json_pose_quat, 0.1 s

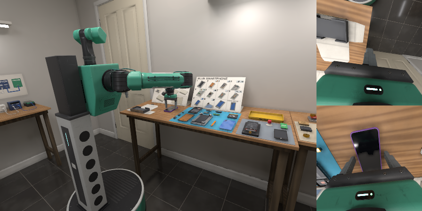R 633 -234 24, 0 0 -100, -1 100 0, 89. L 502 189 122, 0 0 -100, 1 100 0, 0. Base. Camera -536 -947 449, 77 57 -28, 57 -82 -7
{"right": {"position": [0.633, -0.234, 0.024], "rotation": [0.001, 0.007, -1.000, 0.001], "gripper": 0.089}, "left": {"position": [0.502, 0.189, 0.122], "rotation": [0.000, -0.003, -1.000, 0.000], "gripper": 0.000}, "base": [0.000, 0.000, 0.000]}

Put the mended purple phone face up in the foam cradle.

{"right": {"position": [0.633, -0.233, 0.016], "rotation": [0.001, 0.006, -1.000, 0.000], "gripper": 0.087}}
